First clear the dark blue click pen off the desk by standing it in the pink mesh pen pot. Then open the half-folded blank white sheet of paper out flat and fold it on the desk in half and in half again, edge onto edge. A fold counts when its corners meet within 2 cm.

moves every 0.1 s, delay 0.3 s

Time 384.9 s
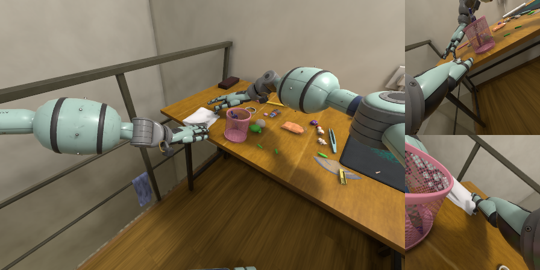C539 R531596401484598508412483545010t555604574i521605624m504653602r482645597e590542312 L493604357522597512441523423030t555396574i527357597m505345600r483354596e397534299

hold
hold
hold
R500500498
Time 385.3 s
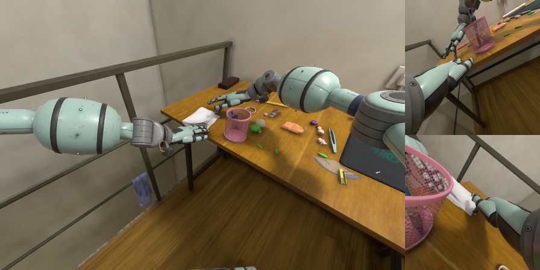C539 R531595401484598508412483545009t555604574i521603625m504653602r482645597e590541312 L493604357522597512441523423030t555396574i527357597m505345600r483354596e397534299

R500501498
R500502498i501505498
R501503498i501506498 L500501498
R501504498 L501499498499499500500
R500503498i500506498 L501497498500499500500e507496504
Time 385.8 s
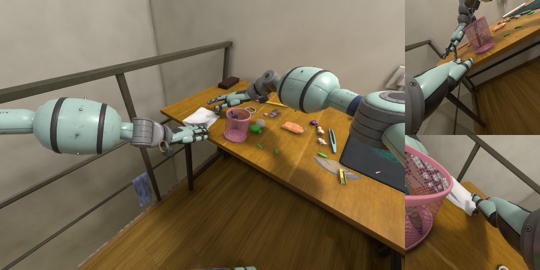C539 R531596402484598508412482544009t555604574i521603625m504653602r482645597e590542312 L493604357522597512441523423030t555396574i527357597m505345600r483354596e397534299

L501495498501499501500
Ri499499500 L502492499501499501500
Ri499496501 L503493501501499500500
Ri498494502 L504495504
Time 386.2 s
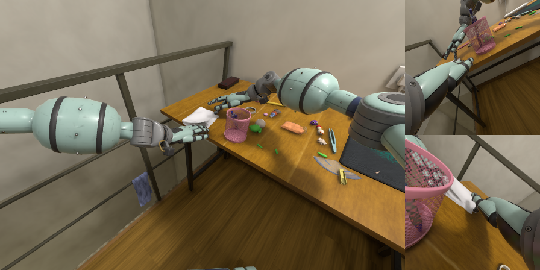C539 R531596402484598508412482544012t555604574i522610623m504653602r482645597e590542312 L493603357522597513441524423030t555396574i527357597m505346601r482355597e397533299

L505499506
Ri500498501 L506499508
Ri501499500 L507501508
Ri502501500 L506501508
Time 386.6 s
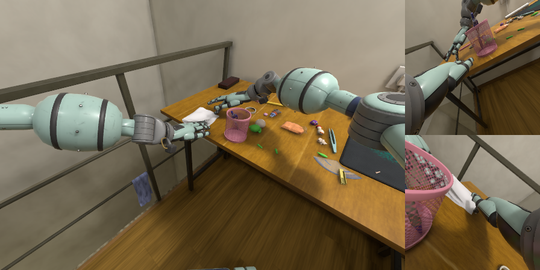C539 R531596402484598508412482544011t555604574i520606624m504653602r482645597e590542312 L495601359522597514442524422030t555396574i527357597m505346602r482355597e399532300

R501502497i502500500 L506501508
Ri502502500 L506501508
Ri502500500 L506501508
Ri501498501 L506502508
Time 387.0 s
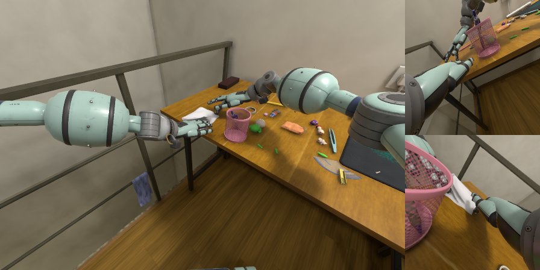C539 R531596402484598508412482545011t555604574i521607624m504653602r482645597e590542312 L497602363522597514442524422030t555396574i527357597m505346602r482355597e403531302

Ri500495502 L506502507
Ri499494502 L505502506
Ri498492503 L504503503
Ri498493502 L502505501
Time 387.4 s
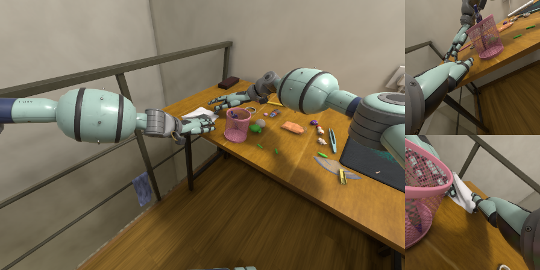C539 R531596402484598508412482545012t555604574i522608623m504653602r482645597e590542312 L500602367522597514442524422030t555396574i527357597m505346602r482355597e406532304

Ri498494502 L501506500
L500506499
L500505498
Ri500493502 L500505498
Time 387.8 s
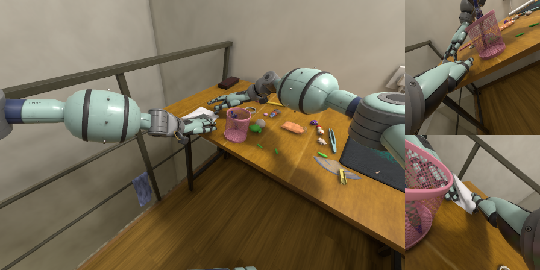C539 R531596402483598508412482544011t555604574i520607624m504653602r482645597e590542312 L501604368522597514442524422030t555396574i527357597m505346601r482355597e408533305

Ri501493502
Ri503494502
hold
Ri504494502
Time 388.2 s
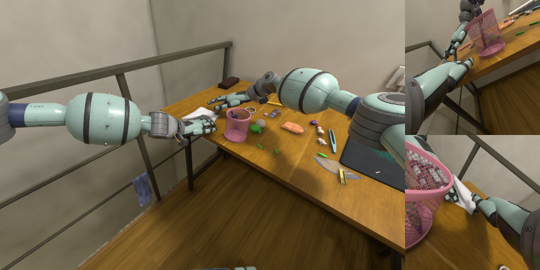C539 R531596402483598508412482544010t555604574i520606624m504653602r482645597e590542312 L501605369522596515442526423030t555396574i527357597m505345600r482354596e408535305

hold
Ri502494502
Ri500494502
Ri498494502
Ri497494502 L500504497
Ri496495501
Ri497496501 L500505498
R503503496i498499500 L500505498
